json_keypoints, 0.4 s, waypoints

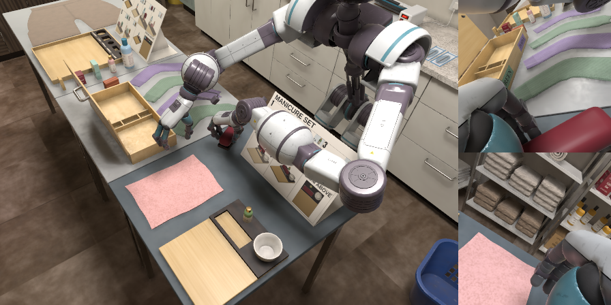R 732 -129 174, 0 0 -100, 100 0 0, 66, tips 21 15 153, 30 101 155, 6 101 155. L 516 -124 81, -8 -4 -100, -44 90 0, 44, tips 22 -24 153, 30 -88 154, 6 -88 154. Base. Camera 1104 684 1064, -41 -54 -73, -82 57 3
{"right": {"points": [732.2, -128.8, 294.2, 689.1, -128.6, 174.2, 775.1, -128.6, 174.2], "thumb": [21.3, 14.6, 153.2], "index": [29.6, 100.9, 154.7], "middle": [5.9, 101.3, 154.5]}, "left": {"points": [525.9, -119.3, 200.6, 501.7, -95.9, 81.1, 529.9, -152.9, 81.1], "thumb": [21.8, -24.0, 153.3], "index": [30.0, -87.9, 154.5], "middle": [5.9, -88.1, 154.2]}, "base": [0.0, 0.0, 0.000]}

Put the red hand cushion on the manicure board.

{"right": {"points": [731.9, -127.8, 294.3, 688.9, -127.7, 174.3, 775.0, -127.7, 174.3], "thumb": [21.3, 14.4, 153.2], "index": [29.6, 100.7, 154.8], "middle": [5.9, 102.0, 154.5]}, "left": {"points": [601.8, 1.3, 250.4, 576.4, 11.4, 131.1, 609.2, -24.6, 131.0], "thumb": [22.8, -44.5, 149.4], "index": [29.7, -75.4, 151.6], "middle": [6.0, -80.6, 152.3]}, "base": [0.1, 0.0, 0.000]}
